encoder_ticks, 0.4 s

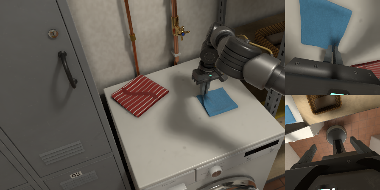R joints 157 -2 -115 96 -50 64 -164, 386 12 370, 0 0 -100, 0 -100 0, 110. L joints 108 36 -130 71 -70 19 126, 607 438 40, 0 10 -100, -4 99 10, 7. Torso joints 673. Camera -150 863 918, 69 -14 -71, -32 -94 -13
3836,2026,741,3137,1477,2774,185,110,3279,2453,572,2857,1246,2259,3480,7,673

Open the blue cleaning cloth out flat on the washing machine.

3836,2025,741,3137,1477,2774,185,110,3292,2476,580,2898,1262,2241,3459,8,673
